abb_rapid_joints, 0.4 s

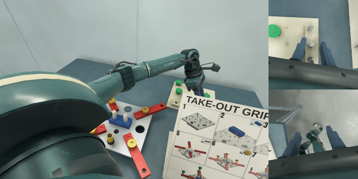R joints 98 97 -94 124 -89 94 -110, 309 -421 167, 0 0 -100, -68 -73 0, 60. L joints 64 33 -55 60 -93 79 -58, 611 205 94, 12 -49 -86, -97 -25 1, 33. Torso joints 404. Base. Head 50 40. Camera 84 65 522, 49 59 -64, 76 -64 0
T_ROB_R: MoveAbsJ [97.9,96.8,-94.1,123.9,-88.9,93.5,-110.1], vmax, fine, tool0;
T_ROB_R: g_MoveTo 60.4;
T_ROB_L: MoveAbsJ [64.3,33.4,-54.9,60.1,-93.0,79.3,-57.8], vmax, fine, tool0;
T_ROB_L: g_MoveTo 33.5;
Set_torso [404.3];
Set_base [0.0,0.0,0.0];
Set_head [49.9,40.0];

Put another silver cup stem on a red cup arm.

T_ROB_L: MoveAbsJ [61.7,31.8,-55.6,57.0,-93.5,76.0,-60.8], vmax, fine, tool0;
Set_base [-0.1,0.1,0.0];
